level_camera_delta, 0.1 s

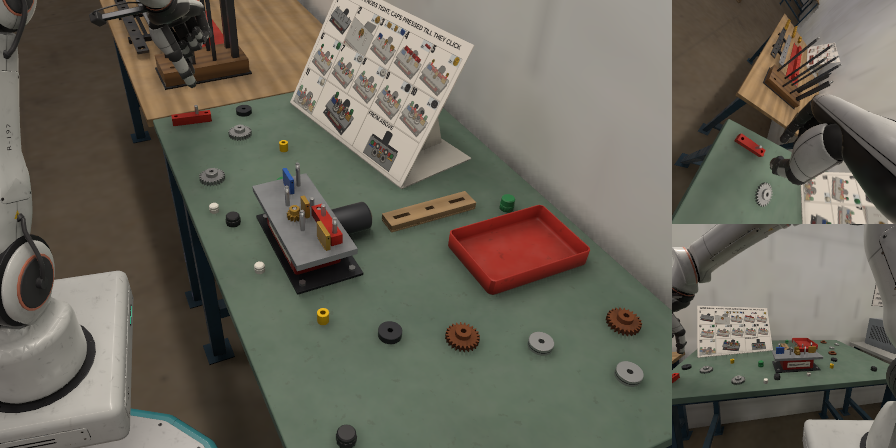R -315 623 1271, 26 96 3, -19 2 98, 19, tips 21 38 177, 22 95 178, 9 62 106, -14 57 94, -30 55 84. Base. Camera 755, 0 64 77, 100 0 0

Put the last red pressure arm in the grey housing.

R490539515502494500501t499500500i499500500m500500500r500500500l500500499 B500500500
